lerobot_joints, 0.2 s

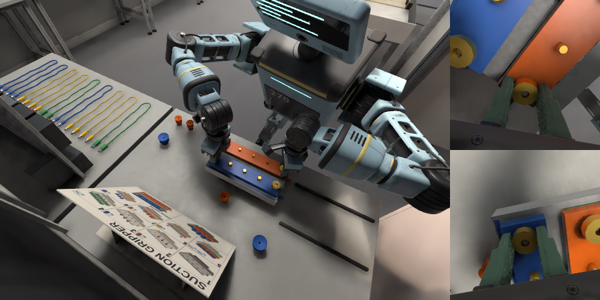R joints 135 20 -101 94 104 -85 149, 505 -60 109, 0 -1 -100, -98 -22 0, 27. L joints 130 42 -92 127 -79 90 -148, 385 149 107, -2 0 -100, -80 -60 1, 27. Torso joints 379. Base. Camera 807 221 729, -45 -36 -82, -66 75 3
{"right_j1.pos": 134.7, "right_j2.pos": 20.1, "right_j3.pos": -100.7, "right_j4.pos": 94.0, "right_j5.pos": 104.1, "right_j6.pos": -84.8, "right_j7.pos": 149.0, "right_grip.pos": 24, "left_j1.pos": 130.4, "left_j2.pos": 41.9, "left_j3.pos": -91.7, "left_j4.pos": 127.0, "left_j5.pos": -78.7, "left_j6.pos": 89.9, "left_j7.pos": -148.4, "left_grip.pos": 25, "t1.pos": 379.2, "forward.pos": 0.0, "left.pos": 0.0, "turn_left.pos": 0.0}

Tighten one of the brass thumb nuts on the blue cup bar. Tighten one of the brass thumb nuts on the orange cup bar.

{"right_j1.pos": 135.4, "right_j2.pos": 19.9, "right_j3.pos": -102.2, "right_j4.pos": 93.8, "right_j5.pos": 105.1, "right_j6.pos": -83.6, "right_j7.pos": 162.5, "right_grip.pos": 15, "left_j1.pos": 129.0, "left_j2.pos": 42.2, "left_j3.pos": -90.7, "left_j4.pos": 126.9, "left_j5.pos": -79.3, "left_j6.pos": 90.3, "left_j7.pos": -162.1, "left_grip.pos": 15, "t1.pos": 381.1, "forward.pos": 0.0, "left.pos": -0.1, "turn_left.pos": 0.0}
